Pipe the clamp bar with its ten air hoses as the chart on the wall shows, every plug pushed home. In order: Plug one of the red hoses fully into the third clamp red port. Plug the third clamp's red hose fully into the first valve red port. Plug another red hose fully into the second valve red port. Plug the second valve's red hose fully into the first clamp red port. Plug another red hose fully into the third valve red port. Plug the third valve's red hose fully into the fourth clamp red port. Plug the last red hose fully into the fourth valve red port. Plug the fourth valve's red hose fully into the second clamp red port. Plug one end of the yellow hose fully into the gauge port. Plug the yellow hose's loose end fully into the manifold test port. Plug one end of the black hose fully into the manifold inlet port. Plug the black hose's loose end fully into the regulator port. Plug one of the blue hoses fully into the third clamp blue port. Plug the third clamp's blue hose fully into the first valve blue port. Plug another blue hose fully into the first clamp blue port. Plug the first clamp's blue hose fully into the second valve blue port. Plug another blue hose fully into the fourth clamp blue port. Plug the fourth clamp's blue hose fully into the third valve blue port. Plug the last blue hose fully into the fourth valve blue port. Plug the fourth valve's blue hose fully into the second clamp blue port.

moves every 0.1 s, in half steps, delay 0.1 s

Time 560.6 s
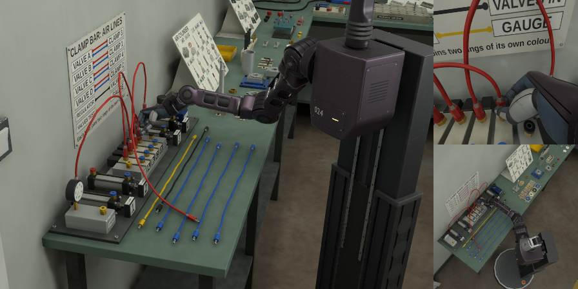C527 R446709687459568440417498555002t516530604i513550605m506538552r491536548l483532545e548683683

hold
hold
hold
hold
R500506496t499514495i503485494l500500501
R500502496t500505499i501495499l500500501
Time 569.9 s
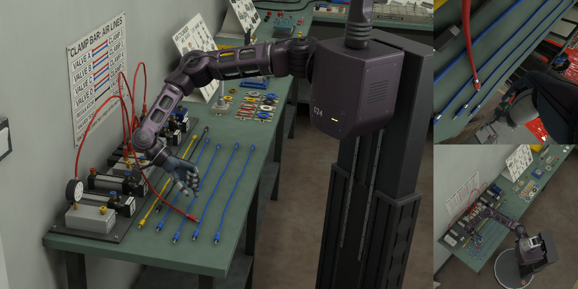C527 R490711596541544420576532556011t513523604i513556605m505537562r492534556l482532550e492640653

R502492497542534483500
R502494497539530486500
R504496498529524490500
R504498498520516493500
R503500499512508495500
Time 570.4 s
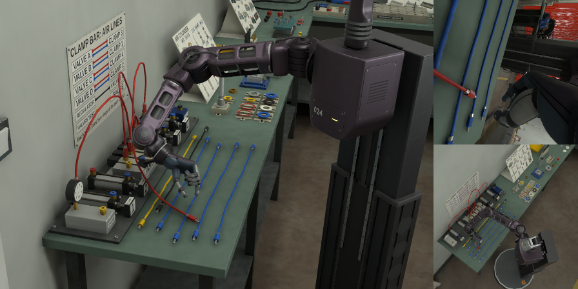C527 R490710595528565429591505540011t513523604i513556605m505537562r492534556l482532550e492637653

R503498499505504499500
hold
hold
hold
hold
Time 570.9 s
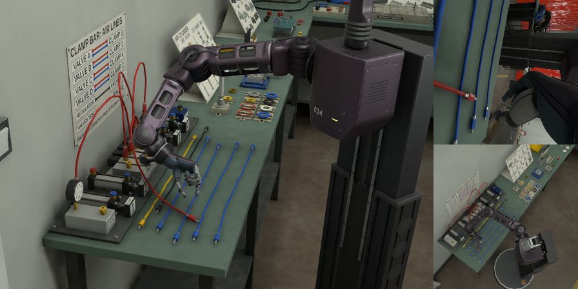C527 R490710595526567431593503538011t513523604i513556605m505537562r492534556l482532550e492637653

hold
hold
R504500500
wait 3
R504520500499504502500
R507542500500510504500
R507554500499514506500
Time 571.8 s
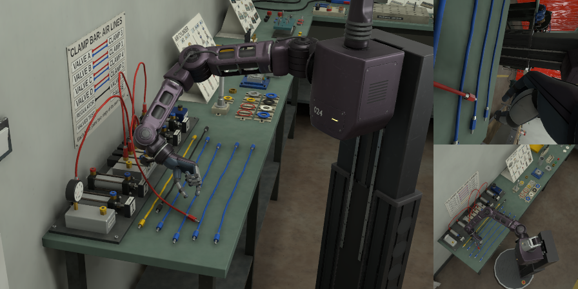C527 R491713596525567430593504536011t513523604i513556605m505537562r492534556l482532550e492639654

R507550500499514506500
R504530500
R503510499
hold
hold
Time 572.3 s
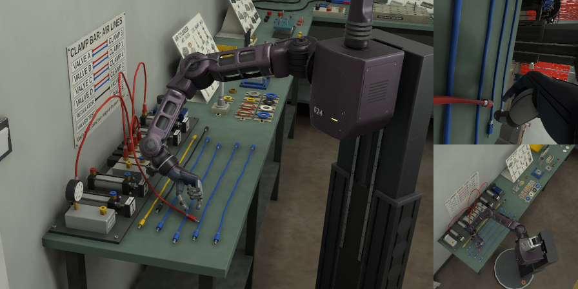C527 R491722596518567428595506529011t513523604i513556605m505537562r492534556l482532550e493643654

hold
R503514499501500498500t500499500i500501500
R504528498
R505532496499498497500
R504526498t500499500
R503520499
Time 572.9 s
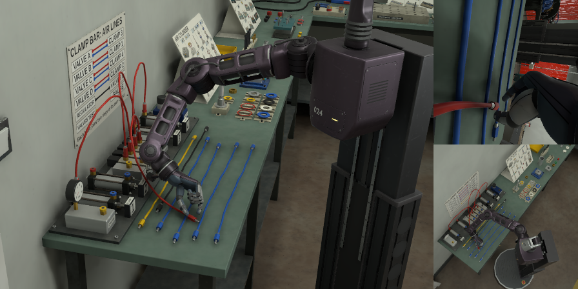C527 R492726595519567428595505530012t513523604i513556605m505537562r492534556l482532550e494648651

R503514499
R500510500
hold
R500502500
hold
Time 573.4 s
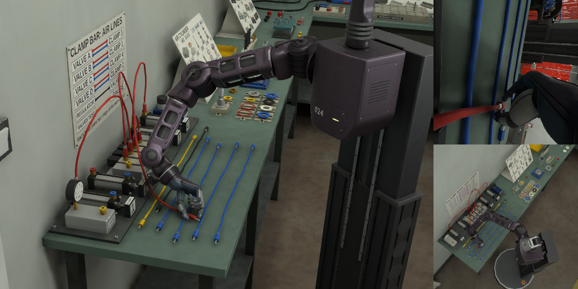C527 R492729595517568429595507529013t513522604i512557605m505537562r492534556l482532550e494648650

hold
hold
hold
Ri500500501
Rt500501500
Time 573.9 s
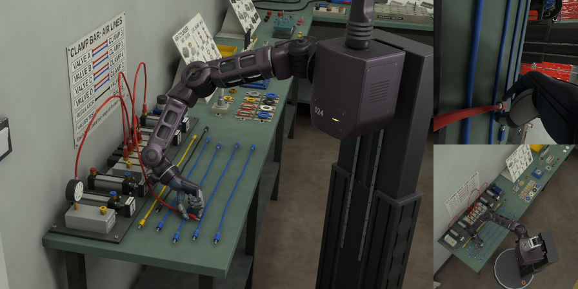C527 R492729595517568429595507529013t513522604i512557605m505537562r492534556l482532550e494648650

R499500502t500505500i500496500
R498500503i501494500
R497500505i501493500
Rt501508498i502491497r500500499
Rt503523491i504477489m500500497r500500498l500501499
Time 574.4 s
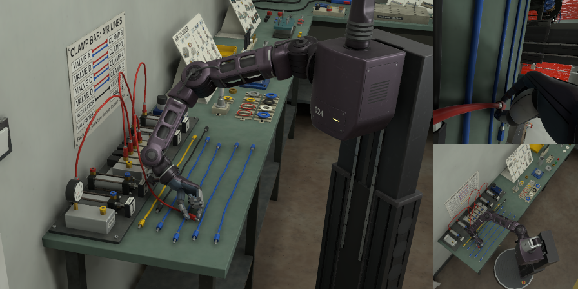C527 R492729595517568429595506529007t512525605i513553606m505537562r492534556l482532550e494648651

Rt505535481i507467480r500500497l500500498
R499496502t506536479i506468479
R499492502t507536479i506467479m500500497r500500497l501500498
R499482502i507467478l501500498
R500470500m500500497r500500498
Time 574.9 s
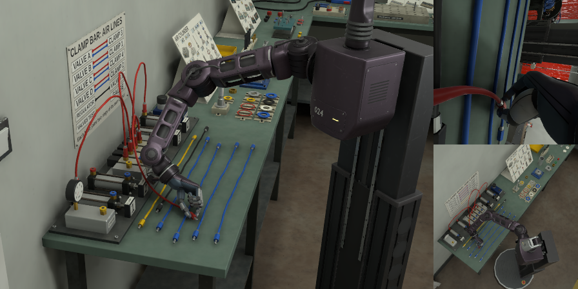C527 R491728596517568428595506529000t511530603i514549604m505537558r492534552l483533547e494647652

R501472498t507530483i507469481m500500497r500500498l500500498
Rt506523489i505475487r500500498
Rt505516494i503483493m500500498r499500498l500500498
Rt504515495i503484494m500500498r499500498
Rt502515494m500500498r500501498l500501499
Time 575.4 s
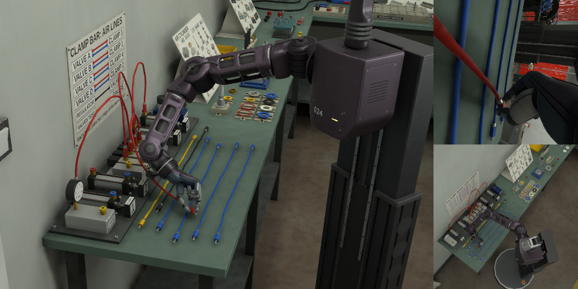C527 R491724596519567428595505530002t514530603i514550605m505537555r492533549l482533544e493646653

R503498499i502483493l500501499
hold
Rt501514495m500501499r500501499l501499502
Rl501498502
Rt500514495
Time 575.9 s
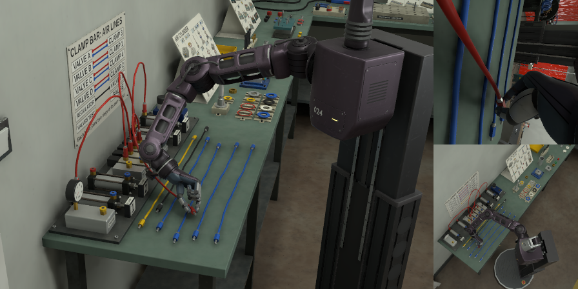C527 R491724596519567428595505530002t515530603i513550605m505538553r492535548l483533544e493646653

hold
hold
hold
hold
hold
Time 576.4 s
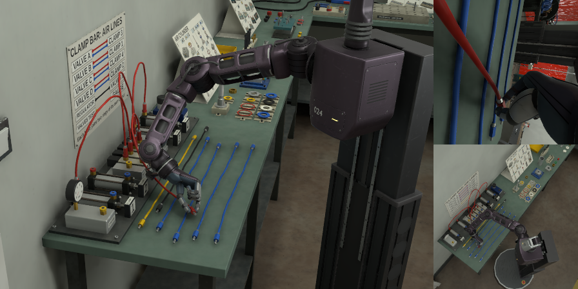C527 R491724596519567428595505530002t514529603i513550605m505538552r492535547l483532545e493646653

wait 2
R498478508499496506500
R490454517495490516500
R476430537490484529500e502436555
R465416551487480537500
R454412561488480544500
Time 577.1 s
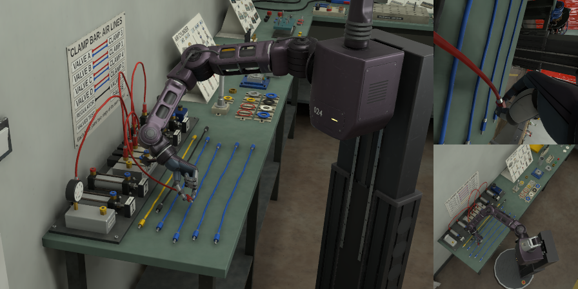C527 R486711602515565426590523538002t514529603i513550605m505538552r492535547l483532545e494634663

R447418562490480548500
R442426559493482551500
R439434552494486553500
R435444550497488556500
R435452547499488557500
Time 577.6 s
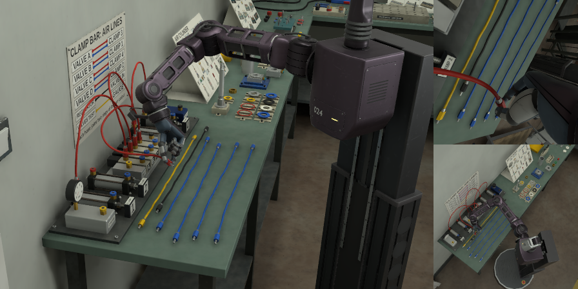C527 R470693617496563422563562547002t514529603i513550605m505538552r492535547l483532545e503624681

R435460543502488559500
R434466537505490559500
R435476531508492561500
R437484528511494560500
R439490524515494558500
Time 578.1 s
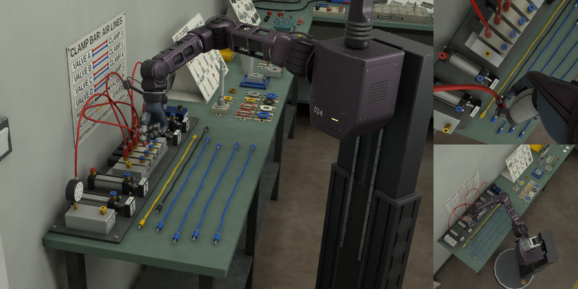C527 R453686627472558424521581554002t514529604i513550605m505538552r492535547l483532545e510624689

R443496522516494556500
R448502518518496552500
R451506515520496549500
R460510509522496541500
R466512506520496533500
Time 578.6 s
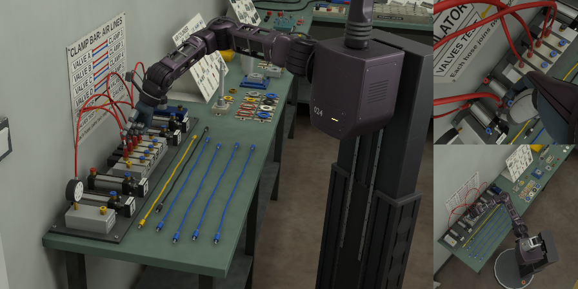C527 R439686632451553431483572567003t512529604i513550605m505538552r492535547l483532545e510625689

R477510503515498525500
R483506501512500519500
R486508503513500517500
R484510504516498516500e504546498
R475516506525496524500e499552490
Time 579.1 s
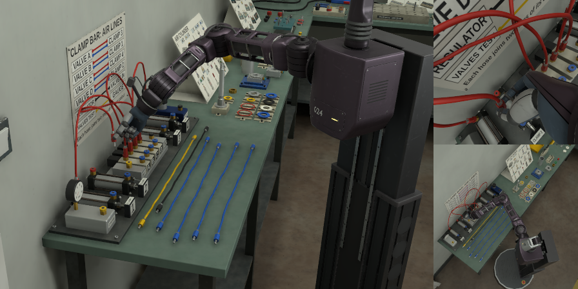C527 R433688633443552436470559575003t512529604i513550605m505538552r492535547l483532545e510632688

R467522508535496528500e494552483
R464530506545494527500
R466536506553494520500
R471536506555494509500
R475534506549494499500
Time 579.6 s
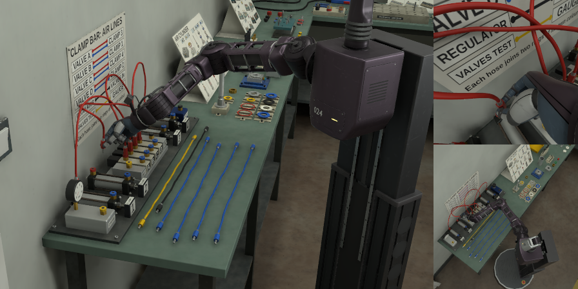C527 R424697636436563455457519588003t512529604i513549605m505538552r492535547l483532545e506643680

R477528503536494494500
R482524499520498493500
R489514498509500496500
hold
hold
